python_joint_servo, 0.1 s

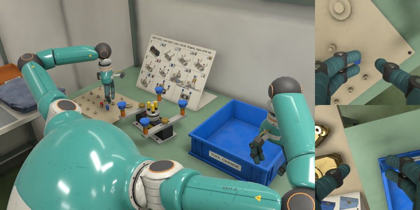R joints 107 111 -53 118 118 -105 -42, 368 -380 183, 0 0 -100, 15 99 0, 51, tips 0 -34 145, 12 34 147, -12 34 147. L joints 100 111 -67 114 -72 89 -107, 412 420 83, 0 0 -100, -72 -69 0, 20, tips 0 19 145, 12 -18 147, -12 -18 146. Torso joints 381. Camera -286 -602 774, 60 61 -52, 69 -72 -4
right.servo_j([1.874, 1.945, -0.927, 2.060, 2.058, -1.839, -0.736])
right.gripper.move(0.051)
right.move_thumb(0.000, -0.034, 0.145)
right.move_index(0.012, 0.034, 0.147)
right.move_middle(-0.012, 0.034, 0.147)
left.servo_j([1.737, 1.933, -1.161, 1.995, -1.264, 1.553, -1.862])
left.gripper.move(0.020)
left.move_thumb(0.000, 0.019, 0.145)
left.move_index(0.012, -0.018, 0.147)
left.move_middle(-0.012, -0.018, 0.146)
torso.move(0.381)

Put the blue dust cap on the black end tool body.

right.servo_j([1.874, 1.944, -0.927, 2.059, 2.057, -1.840, -0.736])
right.move_middle(-0.012, 0.034, 0.146)
left.servo_j([1.679, 1.972, -1.199, 1.963, -1.282, 1.485, -1.940])
left.move_thumb(0.000, 0.020, 0.145)
left.move_index(0.012, -0.017, 0.147)
